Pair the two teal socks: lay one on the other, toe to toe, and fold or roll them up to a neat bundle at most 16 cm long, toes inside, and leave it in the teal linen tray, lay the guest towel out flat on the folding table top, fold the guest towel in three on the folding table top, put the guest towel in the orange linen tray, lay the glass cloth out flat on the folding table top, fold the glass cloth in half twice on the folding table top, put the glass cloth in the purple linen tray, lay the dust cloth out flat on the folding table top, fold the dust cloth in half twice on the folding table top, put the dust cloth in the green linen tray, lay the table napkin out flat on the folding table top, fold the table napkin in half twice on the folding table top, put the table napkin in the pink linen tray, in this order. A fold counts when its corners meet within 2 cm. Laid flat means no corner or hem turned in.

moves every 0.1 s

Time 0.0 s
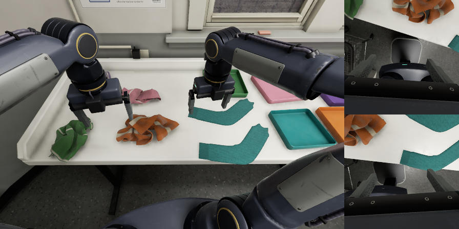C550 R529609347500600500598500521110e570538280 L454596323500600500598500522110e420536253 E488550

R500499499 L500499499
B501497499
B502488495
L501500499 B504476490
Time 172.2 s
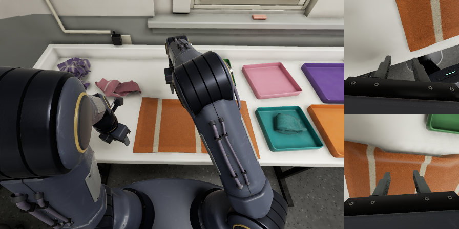C556 R507644379506600504598493517049e512557305 L449651319507600504592495460046e468534270 E500556

R456514512500506501500 L509507498498489500500
R457515512499506500500 L510509498499489500500
R458517511499505500500 L510510498499490500500
R457520510500505500500 L510512497498490500500
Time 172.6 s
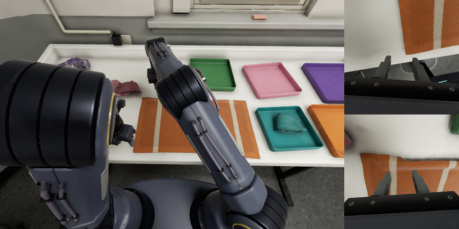C556 R488650384506600502599493508046e504570311 L453655319506600502597495475046e473536274 E500556

R456521509500506501500 L511513497498490499500
R455522508499506501500 L511514498498489499500
R457521507499505500500 L511513499499490500500
R465518505500504500500 L510511499499492500500
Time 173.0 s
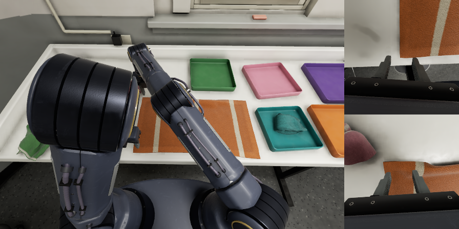C556 R470659388507600500600493500046e499590319 L457660318507600500599493490046e478539279 E500556

R475512502500503501500 L507508498499494500500
R488505501 L504503498
L502500499
R500498499
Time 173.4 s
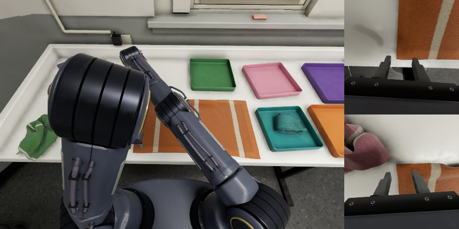C556 R461663389506600499600494497046e500604323 L459663318506600500600494497046e480540280 E500556

hold
hold
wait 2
R502499499 L501499499
L502499499
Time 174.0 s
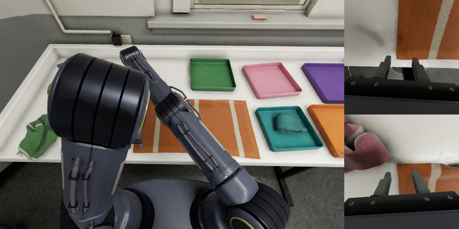C556 R461663389506600499600494497046e500604323 L460663318507600500600493497046e480540281 E500556

R502499498
hold
hold
hold
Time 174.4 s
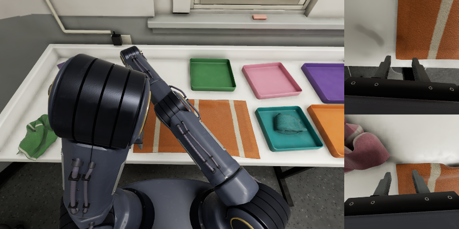C556 R462663389506600499600494497046e500602323 L460663318507600500600493497046e480540280 E500556

R502502499 L502502499
R503505498501501500500 L503505499
R503509498 L504508499
R503511498 L503510499
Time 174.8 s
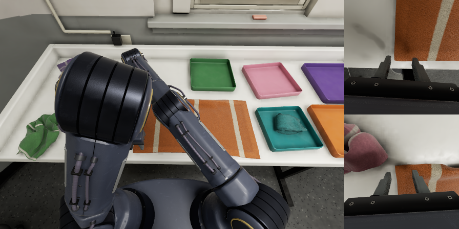C556 R462665389506600500600494496046e499600322 L461665318506600500600494497046e480541282 E500556

R503514499 L502511500
R502512498 L501511499
R501510498 L501509499e502506512
R501506499 L501507499e505506509
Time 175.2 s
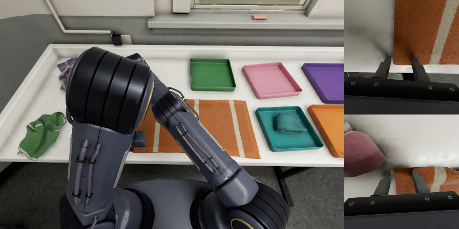C556 R463671389506600500600494496046e498601321 L461670318506600499600493497046e480543287 E500556

R501503499 L501504499e504504505
Le501502502
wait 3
R501501499 L501500499
L501501499
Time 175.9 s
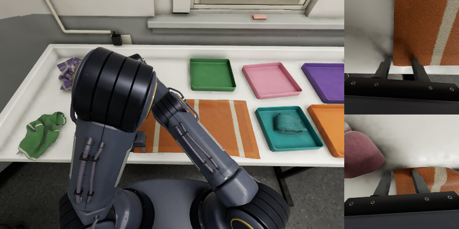C556 R463671389506600500600494496046e498602321 L461671318507600500600493497046e481544289 E500556

R501502499 L500502499
hold
L501501499
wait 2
R501502499500500500495 L501501499500500500495
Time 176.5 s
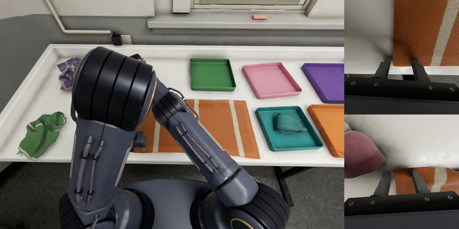C556 R463672389506600500600494496046e498602322 L461672318507600500600493497046e481544289 E500556

R503502499 L502501499
R504502499500500499489 L504501499500500499489
R505502499 L505501499
R505502499500500498483 L506501499500500498482
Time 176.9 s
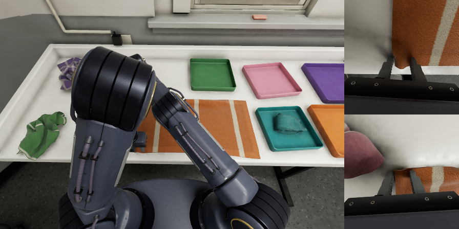C556 R464672389507600500600493496029e498601322 L463672318508600500600492497029e481544289 E500556

R505501499500500498500 L505501499500500498500
R504502499500500498495 L503501499500500498495
R505502499499500498500 L504500499500500498500
R505501498499500497494 L504500499500500497494
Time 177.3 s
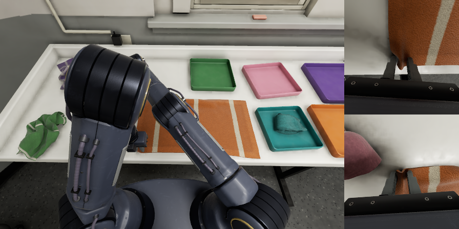C556 R465671389510600500599490496023e498603322 L463671318510599500599490497023e479543290 E500556

R505502499500500497500 L505501499500500497500
R504502498500500497495 L504501499500500497495
R505502499500500497500 L504501499500500497500
R505502499500500497496 L504500499500500497496
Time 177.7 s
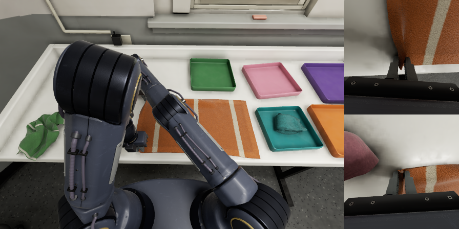C556 R466671389515599500599485496008e498605322 L465671318515599500599485497008e476543291 E500556

R505502499 L505501499
R504502499 L504501499
L503500499
hold
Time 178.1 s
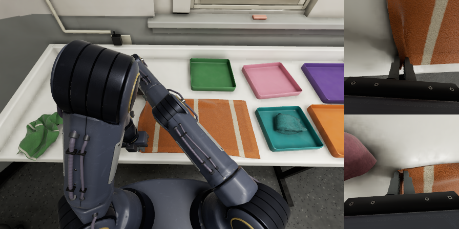C556 R467671389516599500599484497008e498605322 L466671318516599500599484497008e475542291 E500556

hold
L501501499
hold
hold
hold
hold
hold
hold
hold
hold
hold
hold
L501502499
L501501499
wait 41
L501500499
R502501498 Le507502500
R502500498 L501499499
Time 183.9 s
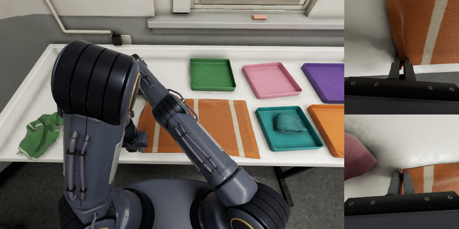C556 R467671389516599500599484497008e498604322 L466671318516599500599484497008e476543291 E500556

R502500499 Le510503499
hold
R502500499
hold
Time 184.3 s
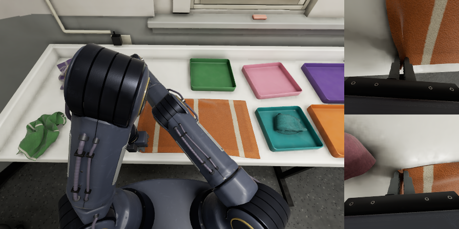C556 R467671389516599500599484497008e498604322 L466671318516599500599484497007e478543290 E500556

hold
R501499499500500500497 L501499499500500500497
L501498499e507502498
R501499499 Le508502499
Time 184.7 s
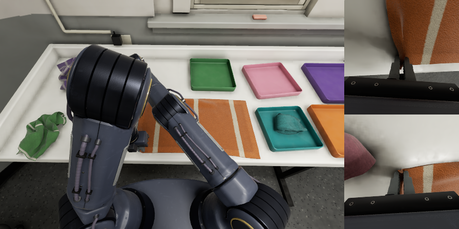C556 R467671389516599500599484497008e498604322 L466671318516599500599484497007e479543290 E500556

hold
hold
hold
L500499499500500500497
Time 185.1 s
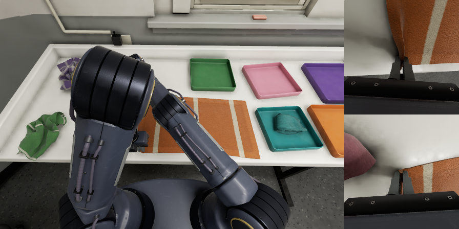C556 R467671389516599500599484497005e498604322 L466671318516599500599484497004e480544289 E500556

R501499499500500500497
hold
hold
R502495498500500501500 L502495499500500501500
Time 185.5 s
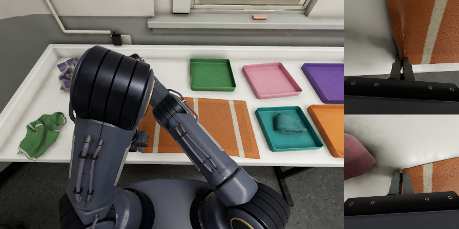C556 R467671389516599499599484497005e498605322 L466671318516599500599484497004e480544289 E500556

R504489498501500502500 L504490498500500503500
R506483498501500504500 L507484498501501504500
R508480497501500505500 L509481498500501505500
R510478498500500505500 L510480499500500505500
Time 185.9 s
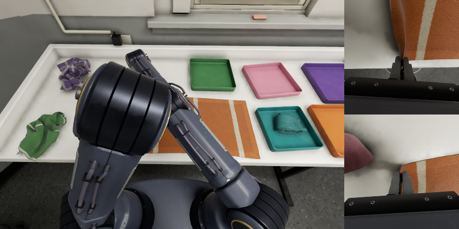C556 R470664388510599500599490496005e498594319 L469664318511599500599489496004e486542280 E500556

R511478499500500506500 L512481500500500506500
R514481499500500506500 L513482499501500506500
R514482498500500506500 L513483499500500506500
R512485498500500505500 L511486498500500505500
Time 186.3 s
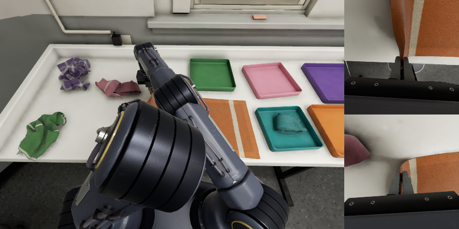C556 R475657388502600500600498496005e502582317 L474657318503600500600497497004e494544266 E500556

R509489499501500504500 L509490499500500504500
L505495499
R501498499500500501500 L502498499500500501500
hold
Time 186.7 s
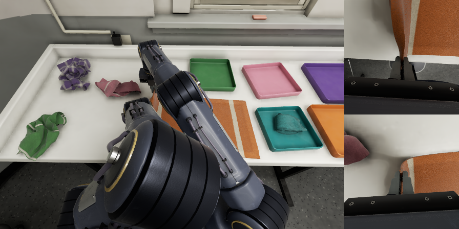C556 R477655388500600500600500496005e504578316 L476655318500600500600500497004e497545262 E500556

hold
hold
hold
hold
R500499500
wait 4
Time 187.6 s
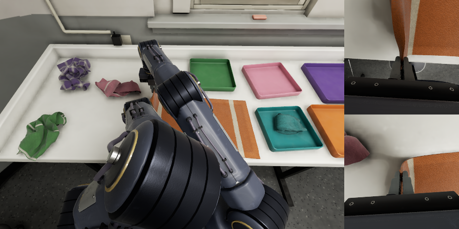C556 R477655389500600500600500496005e504578317 L476655318500600500600500497004e497545262 E500556

B500493500
B499481500
R502499499 B499466500
B499453499
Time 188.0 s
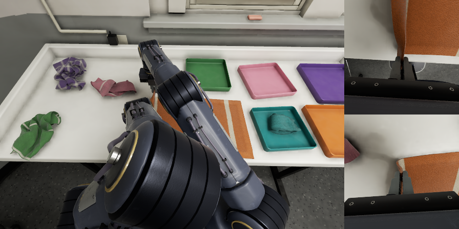C556 R478655388500600500600500496005e505578317 L476655318501600500600499497004e498545262 E500556

B498445499
B498440499
B498438500
B498439500
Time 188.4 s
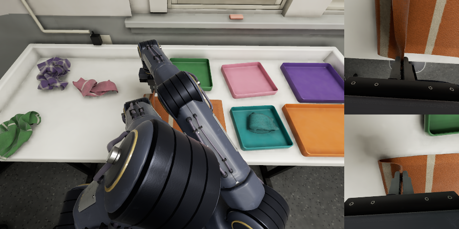C556 R477655389500600500600500496005e504578317 L476655318500600500600500497004e497545262 E500556

B498447499
B499456499
B499469499
B500485500
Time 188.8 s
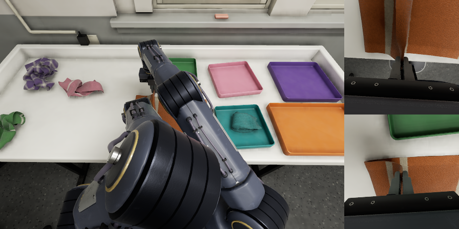C556 R476655389499600500600501496005e502578317 L475655318500600500600500497004e496545262 E500556

hold
hold
hold
hold
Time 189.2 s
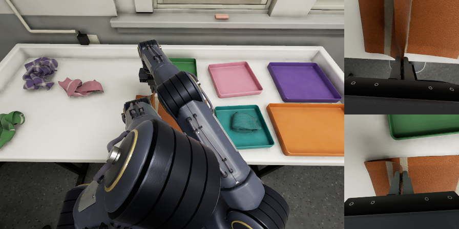C556 R477655388500600500600500496005e504578317 L476655318500600500600500497004e497545262 E500556

hold
hold
hold
R502501499500500503500 L502501499500500503500
R504503499500500507500 L503503499500500507500
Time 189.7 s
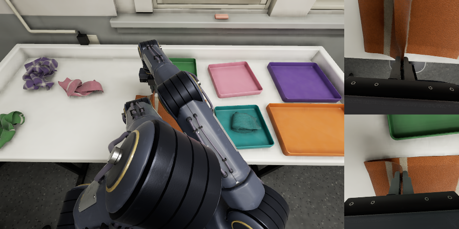C556 R477655388499600500600501496005e504578317 L476655318499600500600501497004e498546261 E500556

R506504499501500511500 L505505499501500511500
R507506499501501513500 L506506499501500513500
R508507499501501514500 L506507499501500514500
R508508499500500514500 L506508500500500514500
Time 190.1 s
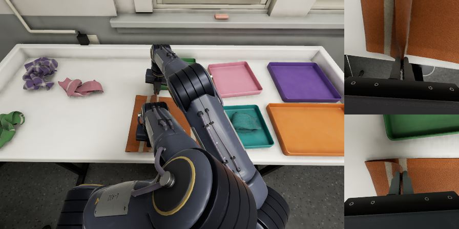C556 R479658389482598501598518496005e511572318 L478658318482598501598518497004e509555256 E500556

R508508499500500515500 L506509499500500514500e524527490
R507509499501500515500 L506509499501500514500e518522493
R506509499501500514500 L505510499501500514500e514519495
R506510499501500514500 L505511500501500515500e514520498
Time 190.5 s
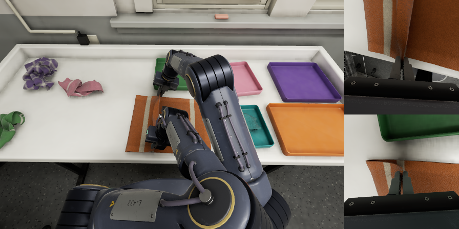C556 R482661389464593502593536496005e521569321 L480661318465594501594535497004e517565253 E500556

R506511500501500514500 L505511500501500514500e514520500
R506511499500500515500 L505511500501500514500e514520501
R504510499500500512500 L504510499500500511500e510517502
R503507499500500508500 L502507499500500507500e506512503
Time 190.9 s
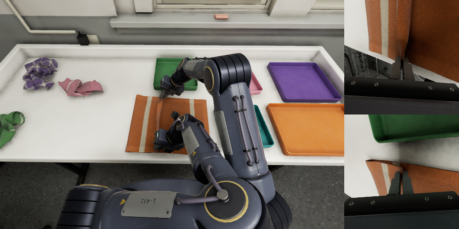C556 R484667389445584502584555496005e532571326 L482667318446584502584554497004e522573253 E500556

R501502499501500504500 L500503499500500504500e503506502
L499501499
hold
hold
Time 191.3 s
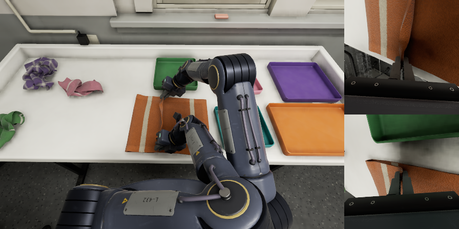C556 R485667389443582503582557497005e534571327 L482667318443582502582557497004e523574253 E500556

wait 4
L499499499
hold
hold
hold
R499499499500500502500 L500499499500500501500
R500499500500500503500 L500499498500500503500e500500501
